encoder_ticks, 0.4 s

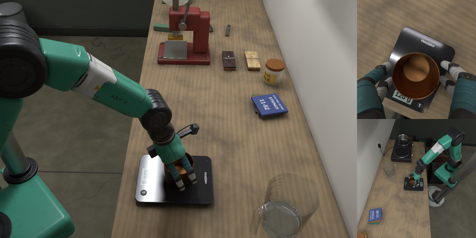R joints -71 27 110 0 27 89, 227 479 67, 8 24 -97, 95 -32 0, 103, tips 19 -60 147, 18 59 147, -18 59 147, -18 -59 147. Torso joints 768. Camera 636 90 799, -52 50 -69, 69 73 0
1243,2359,3301,2050,2361,3066,103,19,-60,147,18,59,147,-18,59,147,-18,-59,147,768

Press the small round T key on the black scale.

1243,2346,3291,2050,2384,3066,104,19,-60,147,18,60,147,-18,59,147,-18,-60,147,768
